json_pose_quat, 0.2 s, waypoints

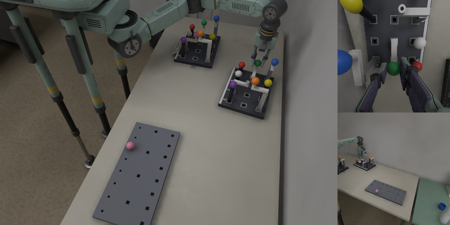R 787 149 126, 1 0 -100, -99 12 0, 27. Base. Camera 667 -814 876, -19 60 -78, 96 28 -1
{"arm": {"position": [0.787, 0.149, 0.126], "rotation": [0.003, -0.664, 0.747, 0.000], "gripper": 0.027}, "base": [0.000, 0.000, 0.000]}

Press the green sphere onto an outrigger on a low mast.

{"arm": {"position": [0.787, 0.151, 0.125], "rotation": [-0.001, -0.664, 0.747, 0.001], "gripper": 0.044}}
